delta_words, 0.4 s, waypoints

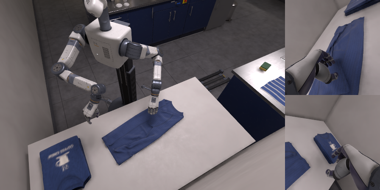R -327 926 470, -5 100 -7, -57 -9 -82, 29, tips 15 16 124, 15 77 126, 7 43 74, -10 41 66, -21 39 60. L 65 1081 631, -2 100 -7, 20 7 98, 31, tips 15 -24 124, 21 -70 125, 4 -69 125, -13 -71 122, -27 -73 109. Base. Camera 1183, 0 81 59, 100 0 0

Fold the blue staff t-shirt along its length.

R right 0 open 1t500500500i500500500m500500499r500500500l500500500 L left 93 up 25 near 129 tipnear 1 cw 18 close 1t500500500i500500500m500500500r500500500l500500500 B500500500
